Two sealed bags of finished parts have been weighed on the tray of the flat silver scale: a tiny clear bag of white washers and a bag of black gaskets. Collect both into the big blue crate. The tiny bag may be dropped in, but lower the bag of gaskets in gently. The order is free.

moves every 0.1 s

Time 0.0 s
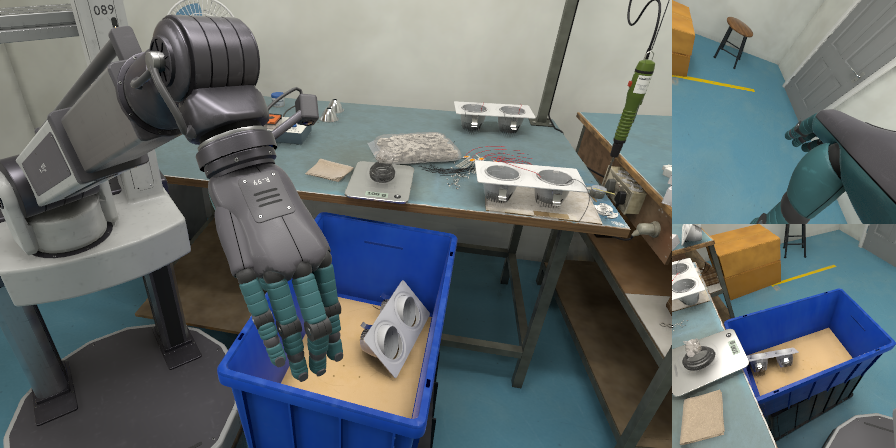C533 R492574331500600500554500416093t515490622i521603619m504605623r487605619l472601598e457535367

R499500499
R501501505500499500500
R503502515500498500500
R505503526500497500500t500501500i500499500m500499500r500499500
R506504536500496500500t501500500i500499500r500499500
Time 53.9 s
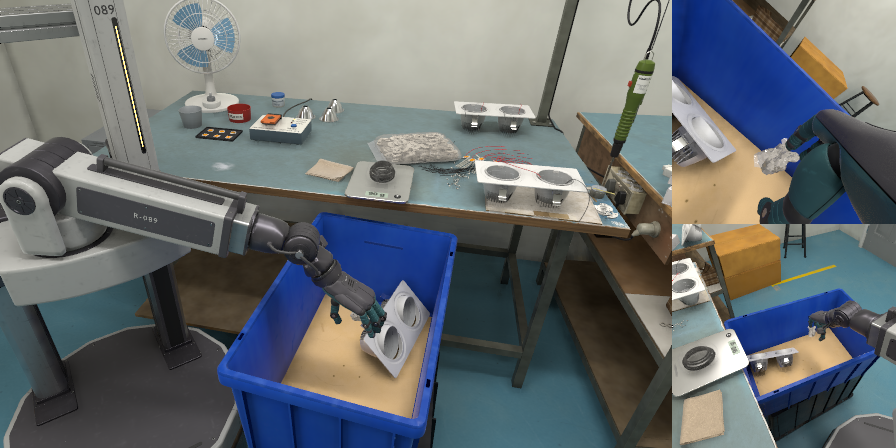C533 R513684438500600501597500476069t515507622i518585622m507598622r487589619l472590604e461627443

R510516454500505500500t500489500i508528492m496500501r500510500l500508497
R516519460500505500500t500489500i508528490m496501501r500511500l500508496
R520519468499504500500t500490500i507524490m496500502r500508501l500507496
R520518477499504500500i506517493m497496503
R517514485i502509496m499493503r500503500
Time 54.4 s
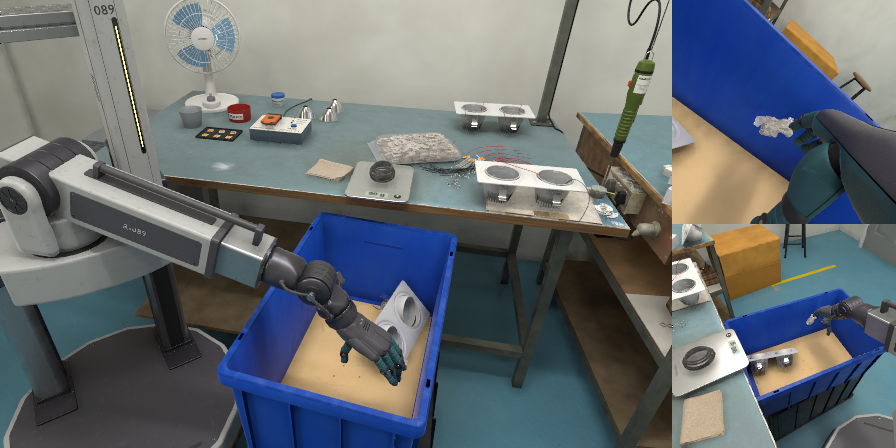C533 R521694419499600501595501468093t515491622i526616613m502606623r487603620l472601599e470636428

R512509492i499496502m502499500
R507505497500501499500i497491505
R505501504i496489505m502501499
R504498512i496491504
R505496517i498494503
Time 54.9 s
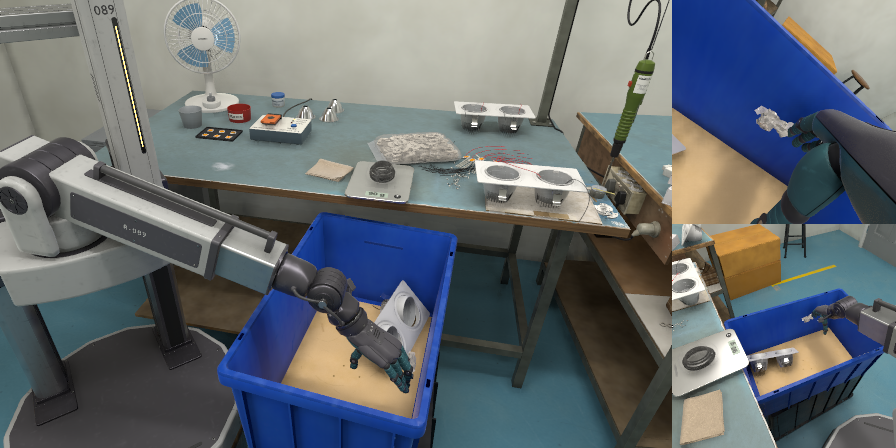C533 R526697419500600501594500467093t515490622i522606618m504605623r487606620l472602598e475638429

R506496519i499497501
R506496520
R506496520500500500500
R505495520
R503494520i500501500
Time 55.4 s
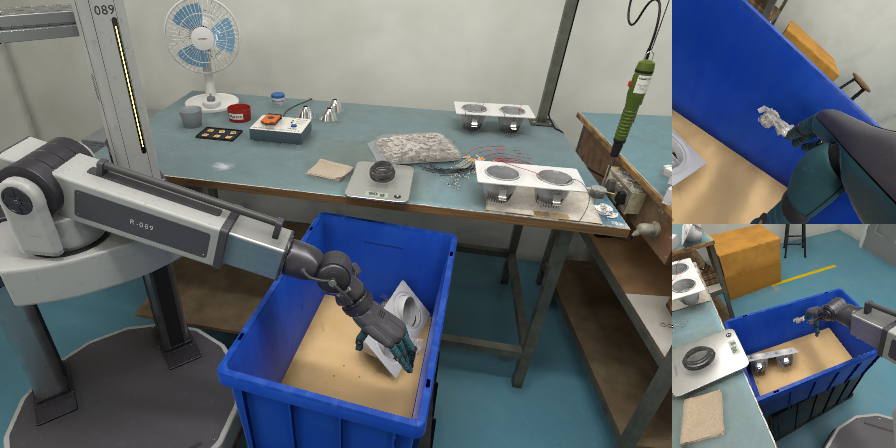C533 R529695430500600500594500467093t515490622i521603619m504605623r487606620l472602598e478636438

R498493519
R493492517
R490490515
R489490512
R490491510
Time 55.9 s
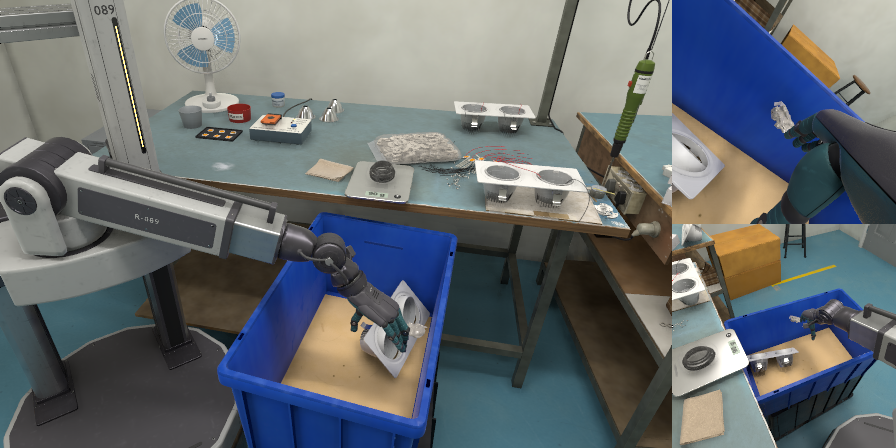C533 R525690439500600500594500467093t515490622i523603619m502606623r487606620l472602598e474632446

R493493507m502499500
R496497503
Ri498501500
R500500499i498502499m502498500
Ri498502499
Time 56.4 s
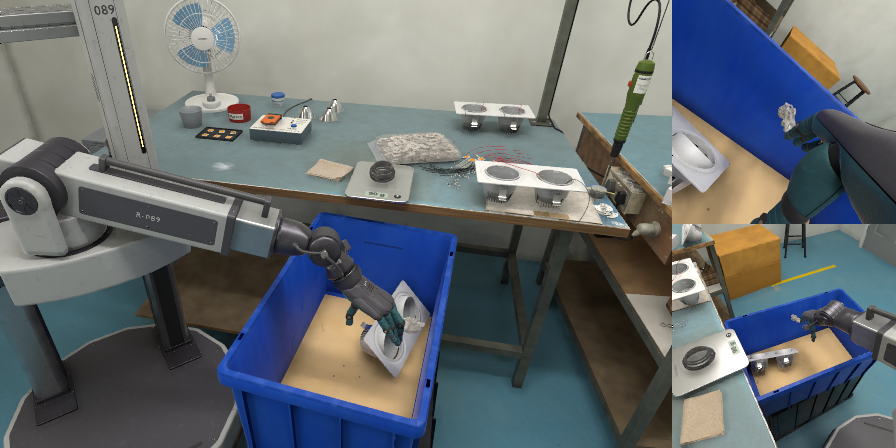C533 R524688442500600500594500467093t515490622i522603619m503606622r487606620l472602598e472631448

Ri498502499
Rm502497501
Ri499504499m502495502
hold
Ri499504499m502495502
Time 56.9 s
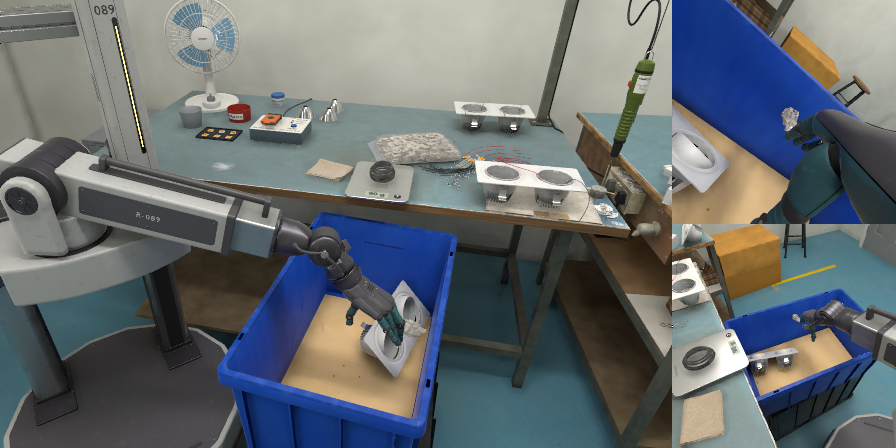C533 R524688442500600500594500467093t515490622i521603619m503607623r487606620l472602598e472631448

Rm503495501
Ri498503499
hold
Rm503498500
hold
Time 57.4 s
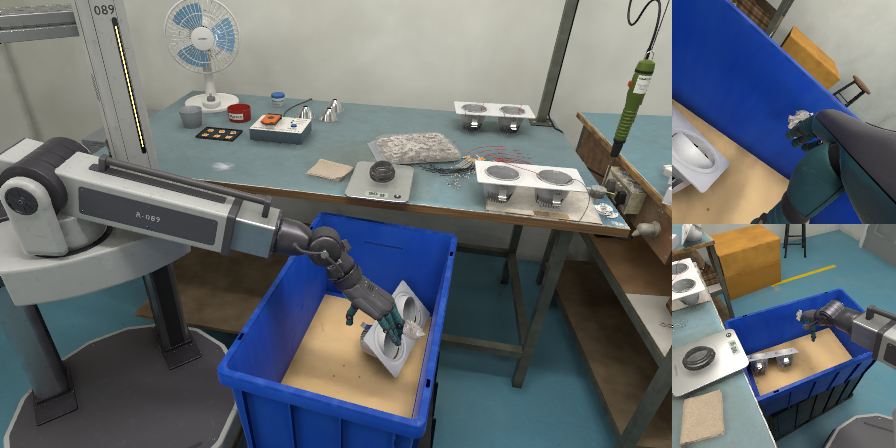C533 R524688442500600500594500467093t515490622i521605618m504603624r487606620l472602598e472631448

Rm502499500
Ri498500500m502500500
Rm502500499
Ri497499500m502502499
Ri497498500
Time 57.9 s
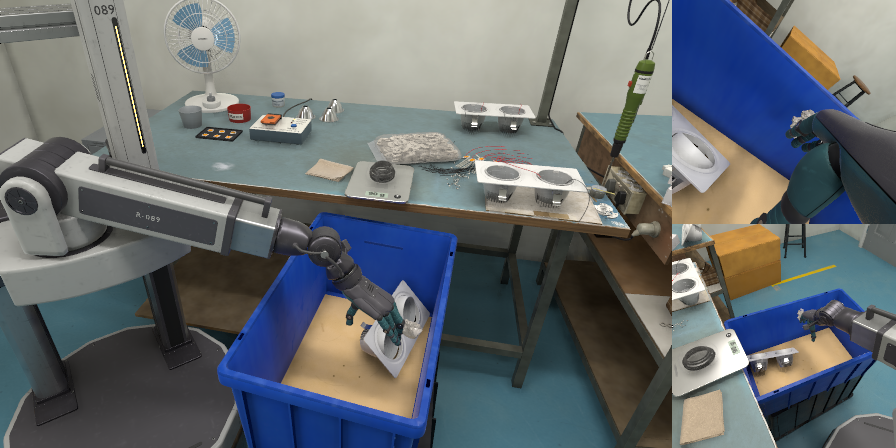C533 R524688442500600500594500467093t515490622i521605618m505603623r487606620l472602598e472631448

hold
Rm502503500
Ri498497501m502504499
Ri498496501
Rm501505499
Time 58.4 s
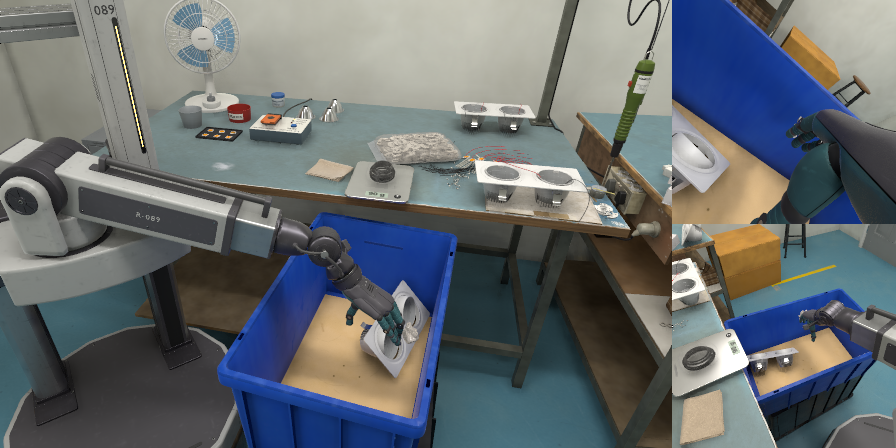C533 R524688442500600500594500467093t515490622i522606618m504603623r487606620l472602598e472631448

Ri497494502
Ri497493502m501505499
Ri497490503m502505499
Ri497489503m502506499
Ri497489503
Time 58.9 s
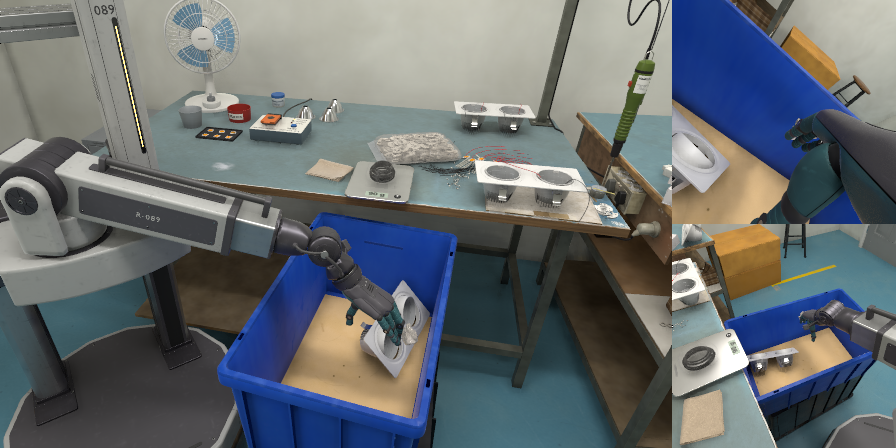C533 R524688442500600500594500467093t515490622i521602619m504603623r487606620l472602598e472631448

Ri497489503m502507499
Ri497490502
Rm502507498
hold
Ri498495501m503507498
